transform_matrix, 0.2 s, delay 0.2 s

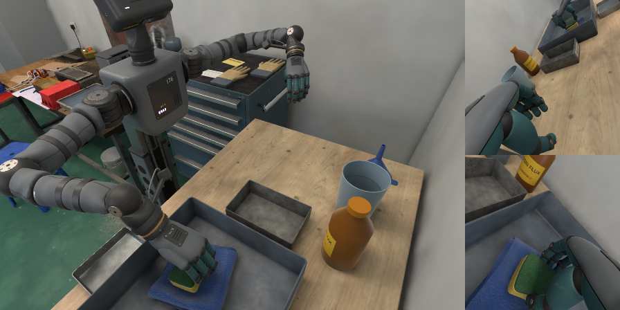R 483 -320 75, 0 0 -100, 97 25 0, 49, tips 16 13 125, 21 77 126, 4 77 125, -13 73 122, -28 73 109. L 419 299 172, 10 -18 -98, -50 84 -21, 36, tips 15 -21 124, 21 -73 126, 4 -72 126, -13 -73 121, -28 -75 109. Camera 741 -482 628, -46 60 -65, 82 57 -6
right matrix: -0.255 0.967 -0.001 0.483 0.967 0.255 0.004 -0.320 0.004 0.000 -1.000 0.075; gripper: 0.049; thumb: 0.016 0.013 0.125; index: 0.021 0.077 0.126; middle: 0.004 0.077 0.125; ring: -0.013 0.073 0.122; little: -0.028 0.073 0.109
left matrix: -0.860 -0.500 0.105 0.419 -0.511 0.841 -0.178 0.299 0.001 -0.206 -0.978 0.172; gripper: 0.036; thumb: 0.015 -0.021 0.124; index: 0.021 -0.073 0.126; middle: 0.004 -0.072 0.126; ring: -0.013 -0.073 0.121; little: -0.028 -0.075 0.109

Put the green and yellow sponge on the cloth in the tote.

right matrix: -0.254 0.967 0.001 0.484 0.967 0.254 0.003 -0.320 0.003 0.002 -1.000 0.053; gripper: 0.034; thumb: 0.015 0.018 0.125; index: 0.021 0.074 0.125; middle: 0.004 0.076 0.124; ring: -0.013 0.072 0.121
left matrix: -0.860 -0.500 0.104 0.419 -0.511 0.841 -0.179 0.299 0.002 -0.207 -0.978 0.172; gripper: 0.037; thumb: 0.015 -0.020 0.124; ring: -0.013 -0.072 0.122; little: -0.028 -0.074 0.109
